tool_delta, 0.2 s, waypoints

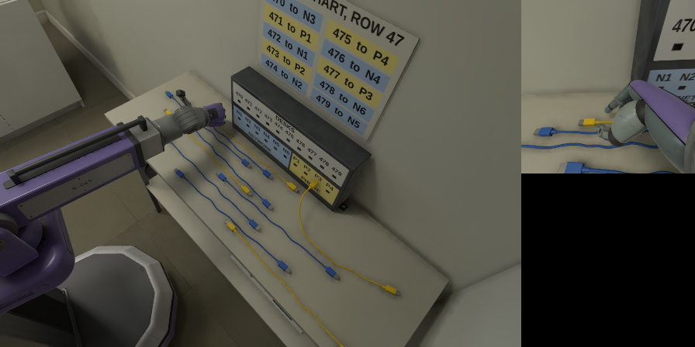R -141 827 823, -28 77 58, 90 0 44, 9, tips 15 28 122, 15 67 123, 6 36 87, -9 31 78, -18 32 70. Base. Camera 873, 4 82 56, 100 -5 0

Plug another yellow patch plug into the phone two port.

R503500508502500498499t500500500i501499500m500500500r500500499l500500501 B500500500
